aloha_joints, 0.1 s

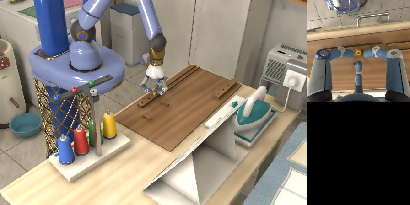R joints -44 28 -30 128 28 30 -60, 396 109 39, 0 0 -100, 61 79 0, 28, tips 0 -22 132, 19 11 132, -19 11 132. Torso joints 594. Base. Camera 1142 -930 916, -47 65 -59, 79 61 4
[-0.775, 0.493, -0.524, 2.240, 0.496, 0.520, -1.049, 0.20, 0.000, -0.022, 0.132, 0.019, 0.011, 0.132, -0.019, 0.011, 0.132, 0.594, 0.000, 0.000, 0.000]

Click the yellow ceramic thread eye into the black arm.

[-0.736, 0.529, -0.483, 2.239, 0.531, 0.481, -1.082, 0.20, 0.000, -0.022, 0.133, 0.019, 0.011, 0.132, -0.019, 0.011, 0.132, 0.594, 0.000, 0.000, 0.000]
